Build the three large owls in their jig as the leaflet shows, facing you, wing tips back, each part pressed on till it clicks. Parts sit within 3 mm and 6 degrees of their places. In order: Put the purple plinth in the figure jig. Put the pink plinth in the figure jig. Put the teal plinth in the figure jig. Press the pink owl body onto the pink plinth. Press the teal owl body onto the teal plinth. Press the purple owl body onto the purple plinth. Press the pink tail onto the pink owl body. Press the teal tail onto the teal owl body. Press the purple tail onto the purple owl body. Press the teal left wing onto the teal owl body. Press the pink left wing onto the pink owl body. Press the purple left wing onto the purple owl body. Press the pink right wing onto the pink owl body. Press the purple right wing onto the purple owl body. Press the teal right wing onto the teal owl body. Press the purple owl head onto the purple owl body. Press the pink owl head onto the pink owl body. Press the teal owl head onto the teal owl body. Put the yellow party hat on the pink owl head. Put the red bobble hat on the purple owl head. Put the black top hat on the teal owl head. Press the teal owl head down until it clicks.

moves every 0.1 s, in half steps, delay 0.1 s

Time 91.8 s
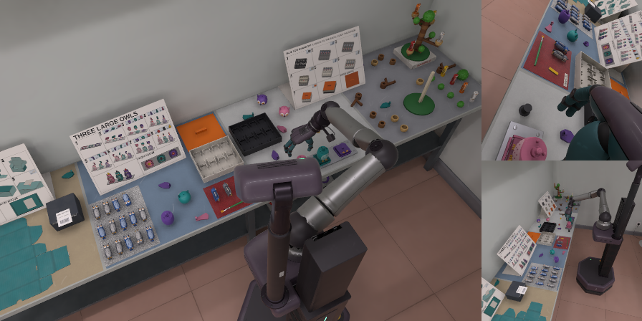C554 R542844506500600501403500477073t515503624i524591626m506591626r490540566l479539560e598761439

R354488432498456501500
R354490435500456500500e452492549
R352492433500456500500
R354494435500458500500
R354494435500458500500
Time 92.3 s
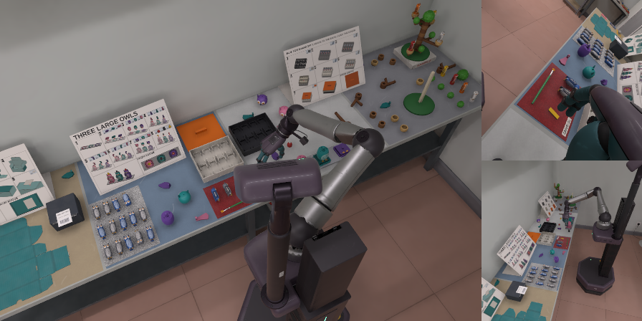C554 R509842492500600500416500446073t515503624i524591626m506591626r490540566l479539560e586757450

R355496434500458500500
R354498432500456500500
R354498432501456502500
R352500433500456503500e393520567
R354500435498458501500e385524564
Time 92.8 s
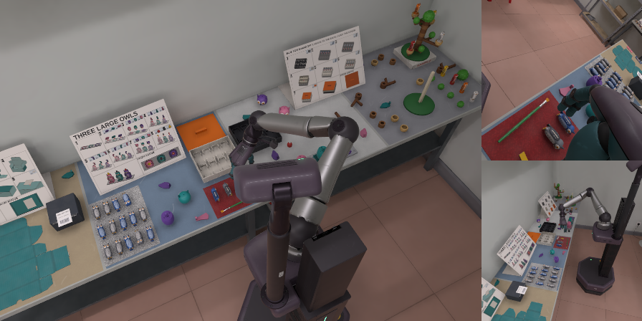C554 R480841479500600500436500423073t515503624i524591626m506591626r490540566l479539560e567758463

R355504434500458500500e371528559
R355506434500458500500
R355506434500458500500
R355510434500458500500
R354512435501458502500
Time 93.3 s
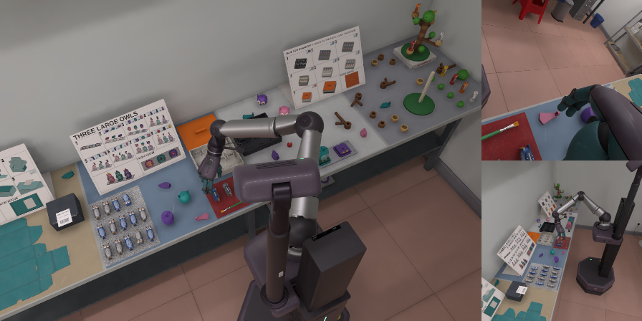C554 R453842467500600500459500409073t515503624i524591626m506591626r490540566l479539560e545762472

R355516434501456502500
R357520435501456502500
R358526434500458500500e329558480
R361534437500460500500e330566466
R371548441500462500500e337570453
